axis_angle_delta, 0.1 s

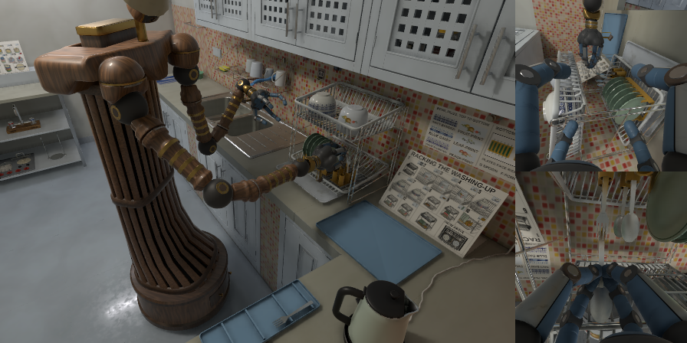R 876 205 239, 63 77 -5, -57 51 65, 4, tips 0 -8 178, 9 2 179, 1 15 179, -13 -2 178. L 498 411 322, 78 -55 -32, -61 -52 -59, 130, tips 0 75 179, 74 0 179, 0 -75 179, -74 0 179. Base. Camera 799 -1179 980, -20 82 -54, 97 24 0

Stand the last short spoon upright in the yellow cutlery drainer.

right position: -0.4 -0.3 0.1; rotation: -0.10 0.11 0.99 0.5; gripper: 0.0; thumb: 0.0 1.4 -0.9; index: -2.2 -0.2 -1.4; middle: -0.1 -2.1 -1.2; ring: 1.8 0.2 -1.1
left position: 0.0 0.0 0.0; gripper: 13.0; thumb: 0.0 0.0 0.0; index: 0.1 0.0 0.0; middle: 0.0 0.0 0.0; ring: -0.1 0.0 0.0
base: 0.0 0.0 0.0
